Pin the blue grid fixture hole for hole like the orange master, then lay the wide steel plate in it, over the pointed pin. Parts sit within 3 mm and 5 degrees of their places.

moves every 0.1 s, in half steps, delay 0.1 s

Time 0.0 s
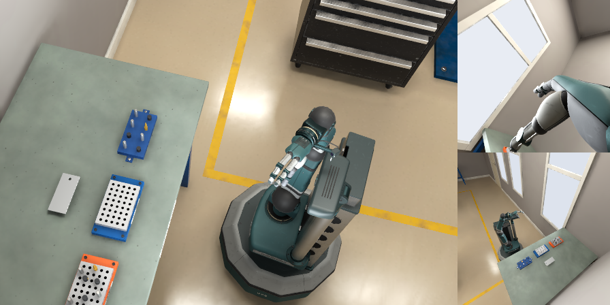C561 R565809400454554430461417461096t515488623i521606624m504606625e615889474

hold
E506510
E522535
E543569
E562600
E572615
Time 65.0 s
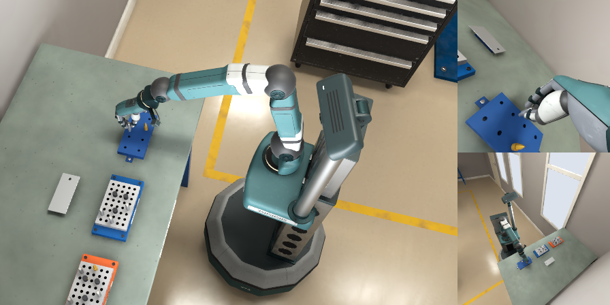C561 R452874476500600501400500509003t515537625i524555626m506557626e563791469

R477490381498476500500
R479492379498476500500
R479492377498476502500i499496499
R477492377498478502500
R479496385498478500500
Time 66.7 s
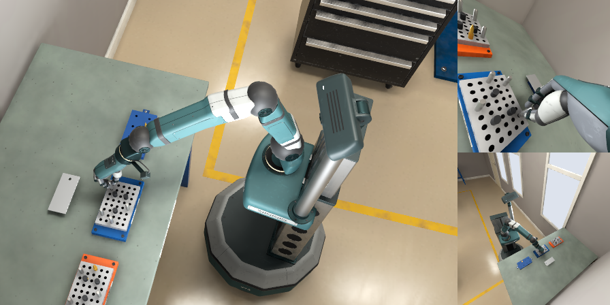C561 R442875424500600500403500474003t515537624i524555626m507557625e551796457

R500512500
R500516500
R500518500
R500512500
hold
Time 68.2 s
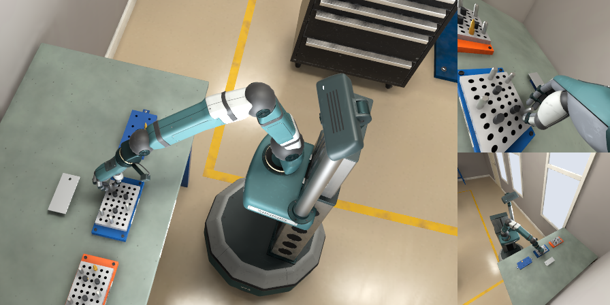C561 R442879424500600500403500474017t515531625i524563625m507563625e549796457

R502488500i500499500
R502474502
R505464514500502500500
R511460530500504500500
R522470557500510500500
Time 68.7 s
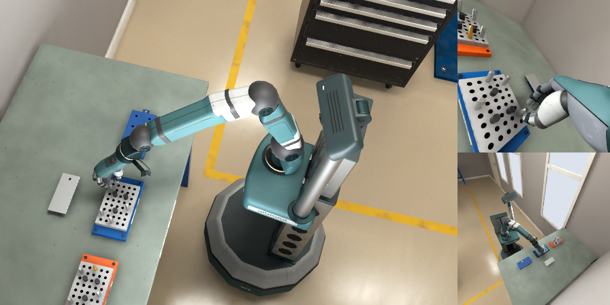C561 R443874426500600500403500475016t515531625i524562626m507562625e551795457

R531482579500514500500
R536492594500516500500
R538496602500518500500
R539498606500520500500
R539498610500522498500
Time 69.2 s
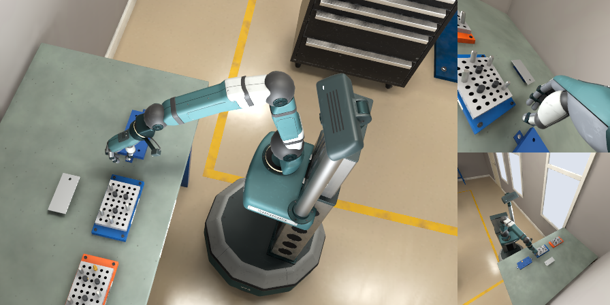C561 R451870447499600500401499489016t515531625i524562626m507562625e562791463

R539498610500522498500
R539498608502522498500
R537500604502522500500
R536506598502522500500
R528524583500518500500
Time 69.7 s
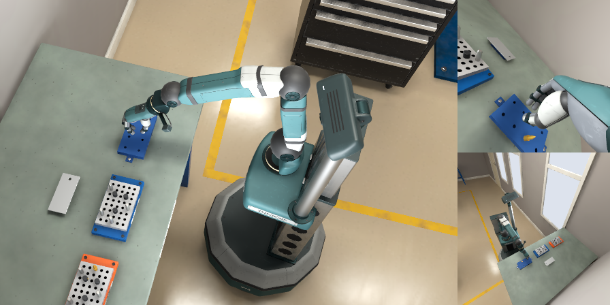C561 R461870473499600500400499508016t515531625i524562626m507562625e573788467

R523542565500514498500
R514560543502508498500
R509568526502504500500
R503560514
R502544506500502500500
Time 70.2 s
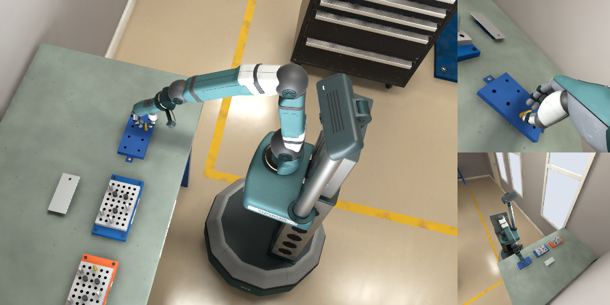C561 R465883484500600500402500518016t515531625i524562626m507562625e572789469

R500528502
R500516502
hold
hold
hold
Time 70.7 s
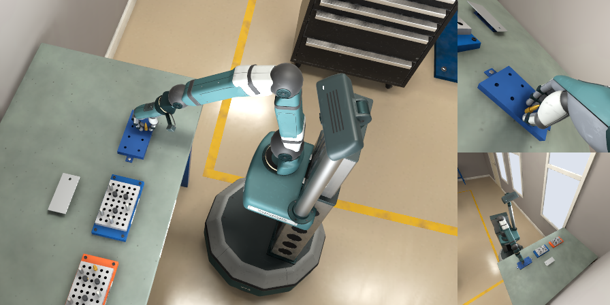C561 R465889485500600500402500518016t515531625i524562626m507562625e568789470

Rt500507500i500495500m500495500
hold
Rt500507500i500494500m500494500
Rt500506500i500494500m500494500
Rt500501500i500497500m500494500
Rt501506498i499498499m500498499
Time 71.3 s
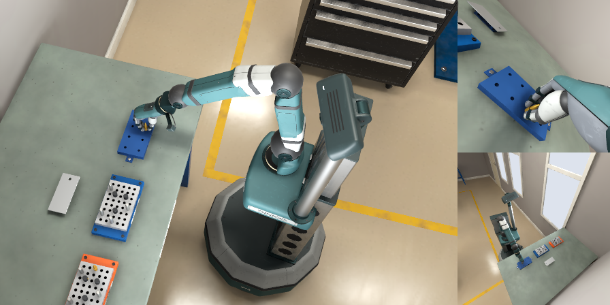C561 R465888485500600500402500518005t515536626i524556626m507556626e568789470

Rt501510496i499497498m499498497
Rt501511496
R500494500t500509497
R500480500t500507498
R498470492500498500500
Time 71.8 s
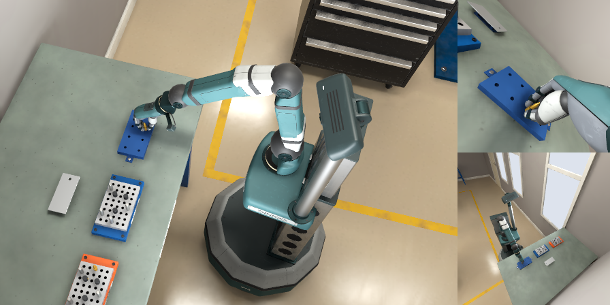C561 R465888485500600500402500518003t515538624i524557626m506556625e568789470

R495466478500494500500
R490470456500490500500
R485476433500484500500
R480480413500480500500
R476484397500476500500
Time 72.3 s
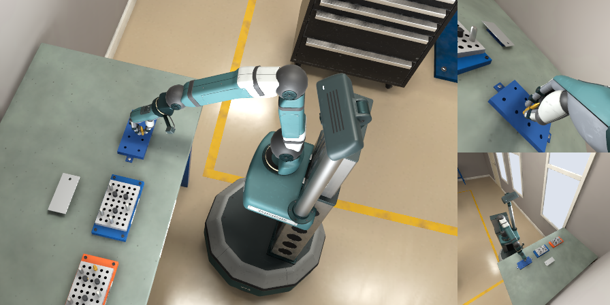C561 R463880475500600500400500509003t515538625i524557626m506556625e571789468

R475486389500476500500
R473488385498476500500t501507498i499495498
R473490383498476500500
R475492381500476500500
R477496389500478500500
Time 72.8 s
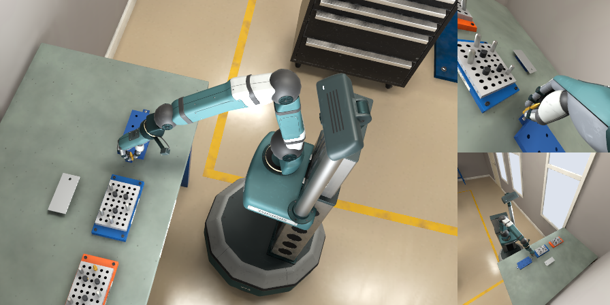C561 R457877447500600500401500487003t515538625i525556625m506556625e566790465

R478500401498482500500
R483506421498486502500
R490512444498490502500
R495516468
R499514486500498500500t501505499m501499500
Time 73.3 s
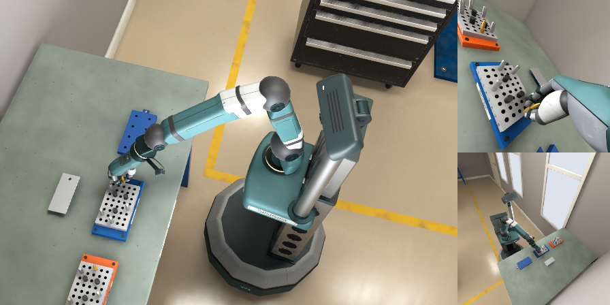C561 R452878428500600500403500474003t515538625i525556625m506556625e559792460

R500510494
hold
Ri498496499
hold
hold
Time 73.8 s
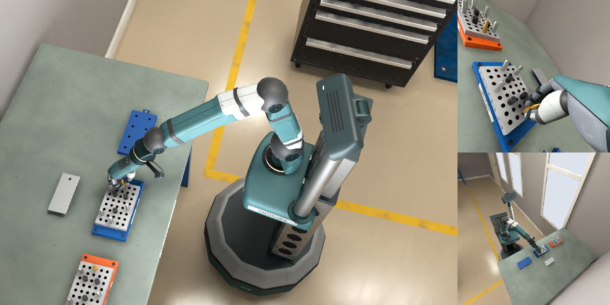C561 R452880427500600500404500474003t515538625i524557626m507556625e557793459

R502500502
R502502502
R502508502
R500514500
R500518500
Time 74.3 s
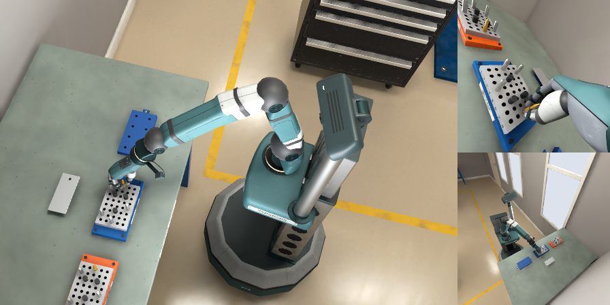C561 R453881427500600500403500474004t515538625i524557626m507556625e558793459

R500518500
R500512500
hold
hold
Rt501505499i499497499m500499500
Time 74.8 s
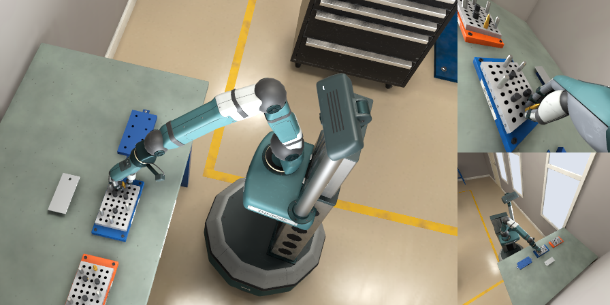C561 R452884427500600500403500474004t515538625i524557626m507556625e556793459

Rt500502500i500499500
Rt500499500i500501500m500501500
Rt500497500i500503500m500504500
Rt500495500i500505500m500506500
Rt500492499i500507500m500508500
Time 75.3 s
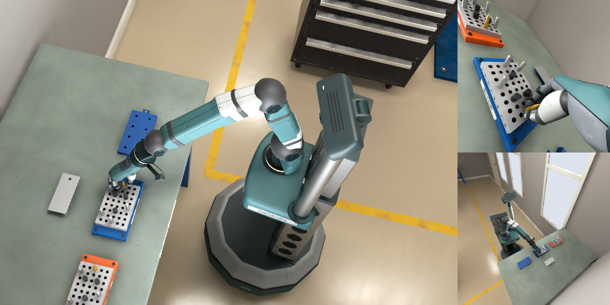C561 R452884427500600500403500474008t514536625i524559626m507558625e556793459

Rt501495499i500504499m500509500
R498500498500500500500m500508500
R498498498i500499500m500508501
R498488498t500501500
R498474498m501506502
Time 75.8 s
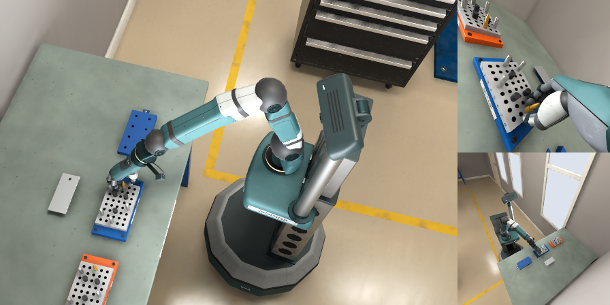C561 R453884427500600500403500474019t515530624i524563625m506565624e556793459

R496452496
R494436498
R484430499m500498500
R474436499m500495500
R458458496500502500500m500494500
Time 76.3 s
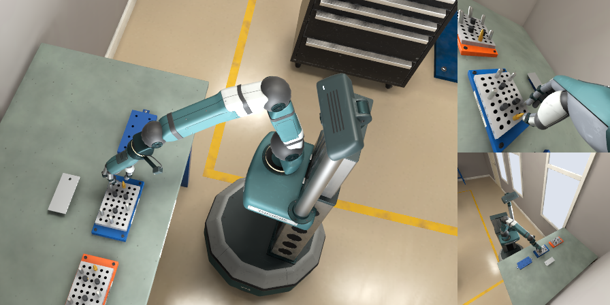C561 R450870427500600500403500474019t515531624i524563626m507568626e559792460

R444484496
R428510495
R416526494500500502500
R408536494500502504500
R402540494
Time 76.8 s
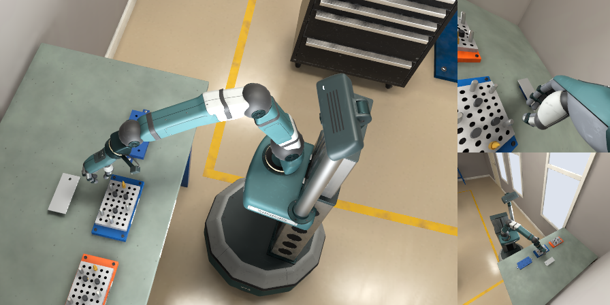C561 R433869425500600501403500475017t515531624i524563626m507563626e546798457

R400542494500500504500
R402542494502500506500
R414538494
R430536495
R454534496500500504500
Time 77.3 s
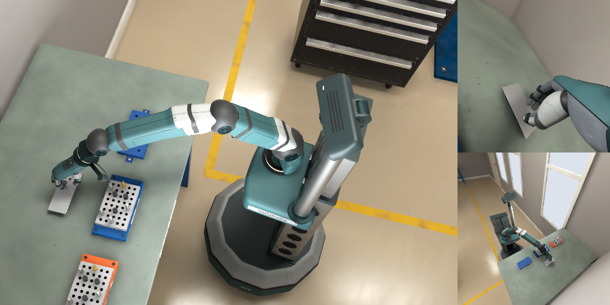C561 R409880423498600501403498476017t515531624i524563626m507563626e525815453

R474530499500498506500
R488520501
R496512502500500502500
hold
hold
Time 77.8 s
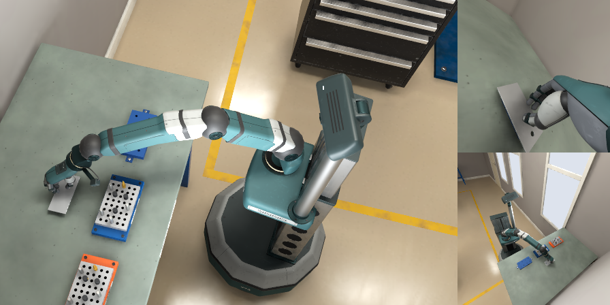C561 R404886423495600502403496475017t515531624i524563626m507563626e519822452

R500500500
hold
Rt508489500i497508499m497508499
Rt509478500i497509500m498507499
Rt508477501i497514502m498508500
Rt508481499i499514501m499510500
Rt508490499i500514501m500510501
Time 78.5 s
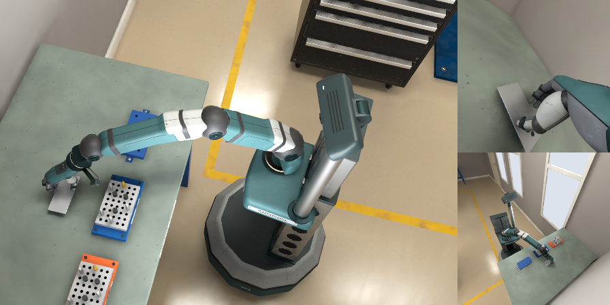C561 R404886423495600501403496475043t523513625i521572626m505570625e519822452

Rt509495498i500512499m500510500
Rt508498499i500511499m500507500
Rt508499499i500508499
Rt506499499
Rm500501500
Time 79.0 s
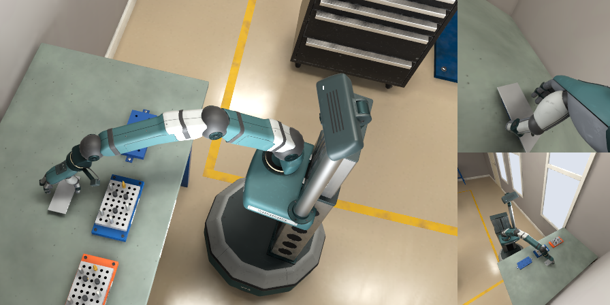C561 R404886423495600501403496475070t536503623i521592626m504583625e519822452

hold
hold
R500508500
R500516500
R500522500
R500520500
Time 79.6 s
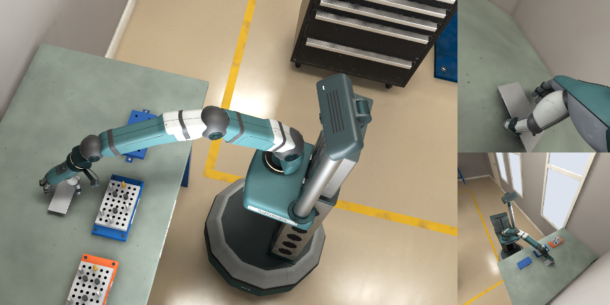C561 R404887423495600501403496475071t540502623i521593626m504584625e519822452

R500514500
R500510500
hold
hold
hold
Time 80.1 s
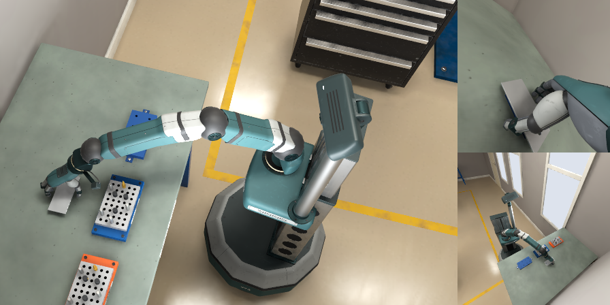C561 R404891423495600501403496475071t540502623i521593626m504584625e518823452

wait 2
Rt498513501i501492501m500495501
Rt497512502m499497502
Rt497511501i501492500m499496501
Rt499511500i500493500m500495500
Rt502511500i500493500m500494500
Rt502511500i499493500m500495500
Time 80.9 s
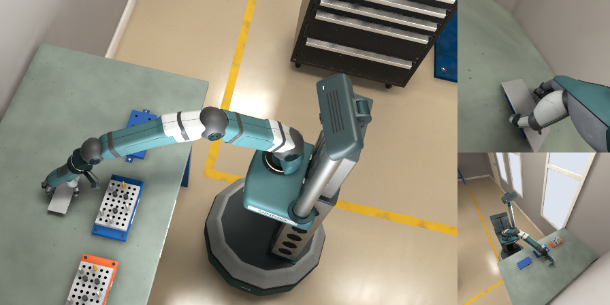C561 R404891423495600501403496475053t537514624i522585626m503579627e518823452

Rt501511500m500495500
Rt501511499m500494499
Rt501511499
Rt501511499m501496499
Ri501493500
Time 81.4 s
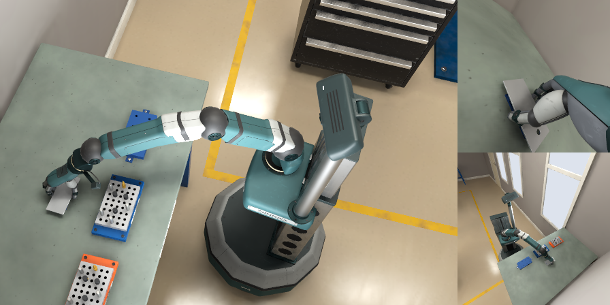C561 R404891423495600501403496475048t542517624i521584626m503575627e518823452

hold
hold
R500496500
R500490500
R502482500
R510472500
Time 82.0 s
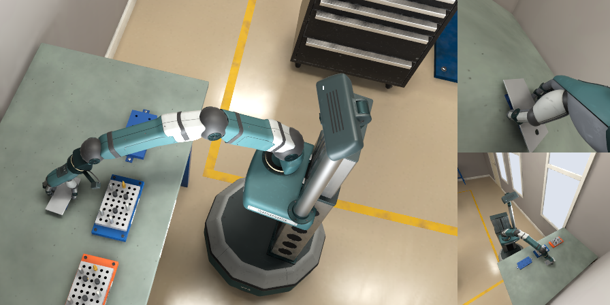C561 R404890423495600502403496475047t544517624i521584626m504574627e518823452

R526464497
R544458492500498500500
R567454489500496500500
R583456488500496500500
R593458486500496500500
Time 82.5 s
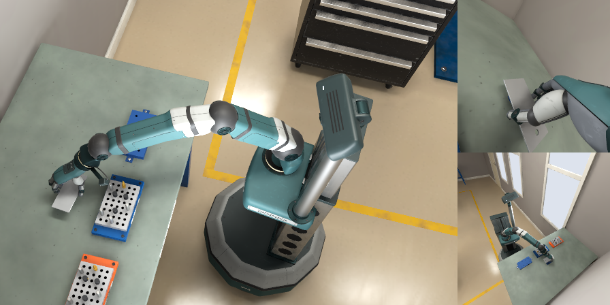C561 R412882422495600501404495474047t544517624i521584626m504574627e526813452

R597462486500494498500
R599466486500494498500
R595472484500494498500
R587480486500494498500
R571490487
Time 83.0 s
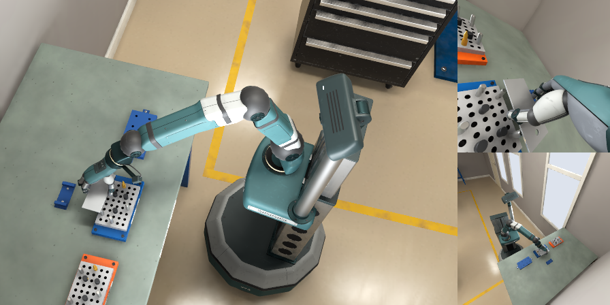C561 R437872419494600500405495469047t544517624i521584626m504574627e547797455

R550502490500496498500
R532512493
R516514495
R506510496
R502504498500500500500
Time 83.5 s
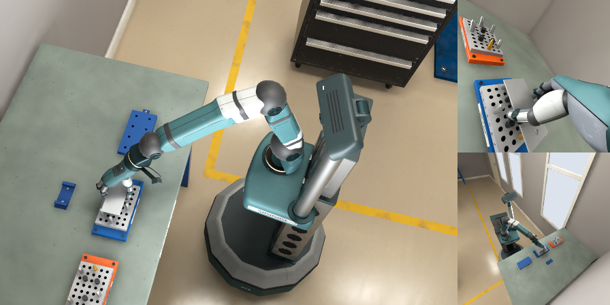C561 R449873417495600500406495466047t544517624i521584626m504574627e556793457

hold
hold
hold
R500500500
R500504502
R500508502
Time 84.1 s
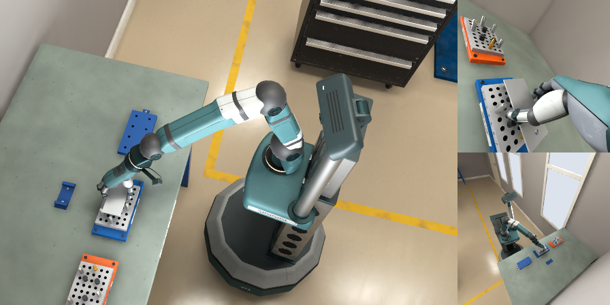C561 R449874417495600500406495466047t544517624i521584626m504574627e556793457

R500512502
R500514500
R500514500
R500514500
R500514500
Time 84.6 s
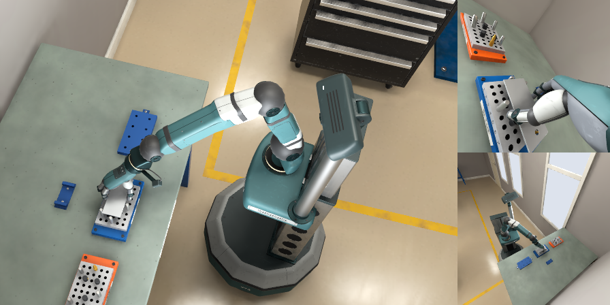C561 R449877417495600500406495466047t544517624i521584626m504574627e555794456

R500514500
R500512500
R500512500
R502510500
hold
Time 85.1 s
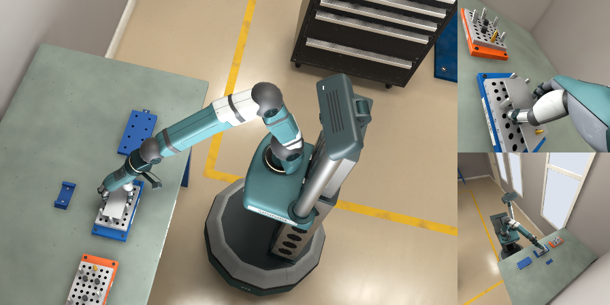C561 R448881417495600500406495466047t544517624i521584626m504574627e554794456

hold
hold
Rt498489500i500507500m500505500
hold
Rt498489499i499508499m500505500
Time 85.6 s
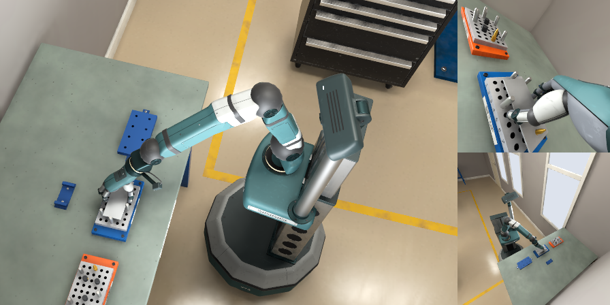C561 R449882417495600500406495466049t544516624i521585627m504575627e554794456

R500502500t498492499i500506499m500503499
Rt497496499i500503499m500501499
Rt497501500i500501500
Rt498504500i500499500m500500499
hold
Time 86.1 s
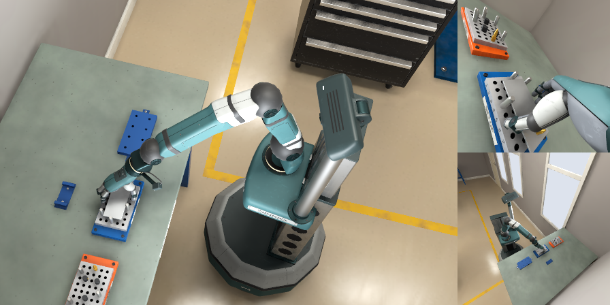C561 R449882417495600500406495466067t539505623i521594626m504580626e553795456

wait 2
R500486500
R500472500
R502452500
R504440502
R514434505
